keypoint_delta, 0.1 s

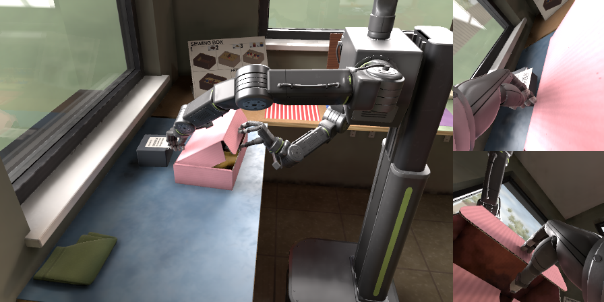R 46 606 1108, -98 6 21, -6 -100 2, 50, tips 8 -17 100, 18 43 106, 3 48 106, -10 45 102, -23 41 92. L -168 658 1092, -5 100 8, 48 9 -87, 0, tips 11 -56 95, 17 -35 103, 3 -39 102, -10 -42 102, -23 -44 91. Base. Camera 753, -1 52 85, 100 1 0

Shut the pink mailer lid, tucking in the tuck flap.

R500497500510527498495520502t500500500i501503501m500499500r500500500l500500500 L501504500502501500502501500t506486490i498513492m501503498r500500500l500500500 B500500500
